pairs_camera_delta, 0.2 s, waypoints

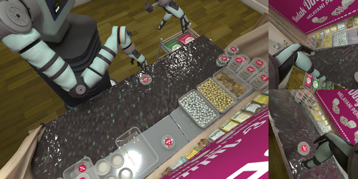R 26 -122 839, 0 47 88, 86 45 -24, 48, tips 13 -2 104, 12 80 105, 6 37 62. L 155 -248 654, 0 47 88, -98 -16 9, 81, tips 13 10 103, 18 -89 104, 3 -89 105. Camera 775, 0 -48 -88

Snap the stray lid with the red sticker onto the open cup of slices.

done
